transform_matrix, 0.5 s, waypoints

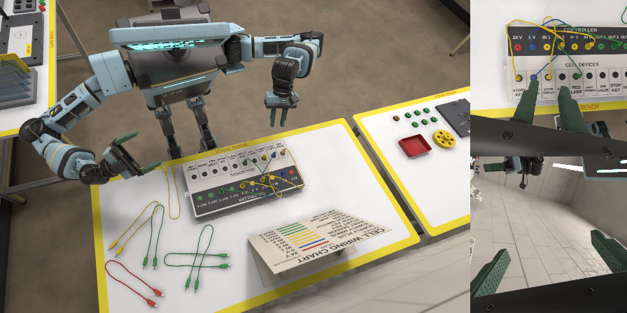R 451 -213 359, 12 89 43, -59 -28 75, 110. L 474 266 282, 40 -15 -90, -34 -94 0, 28. Base. Camera 894 -157 1056, -40 24 -88, 41 91 7
right matrix: -0.795 -0.594 0.125 0.451 0.349 -0.279 0.895 -0.213 -0.497 0.755 0.429 0.359; gripper: 0.110
left matrix: 0.849 -0.345 0.401 0.474 -0.311 -0.939 -0.148 0.266 0.428 0.001 -0.904 0.282; gripper: 0.028
base: 0.000 0.000 0.000

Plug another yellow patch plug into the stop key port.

right matrix: -0.310 -0.889 -0.339 0.389 -0.014 -0.352 0.936 -0.155 -0.951 0.295 0.096 0.317
left matrix: 0.848 -0.345 0.401 0.474 -0.311 -0.939 -0.149 0.266 0.428 0.001 -0.904 0.282
